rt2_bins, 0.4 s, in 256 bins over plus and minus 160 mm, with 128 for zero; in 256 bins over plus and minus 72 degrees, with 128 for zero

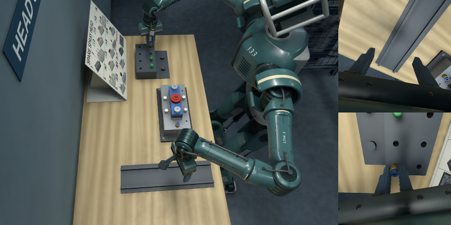R 519 -295 90, 0 0 -100, 93 36 0, 16. L 369 436 172, 0 0 -100, 40 -92 0, 80. Base. Camera 452 875 1179, -3 -56 -83, -100 -2 5

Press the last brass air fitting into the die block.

0 105 182 138 128 128 128 255 128 128 128 128 128 128 70 128 128 128
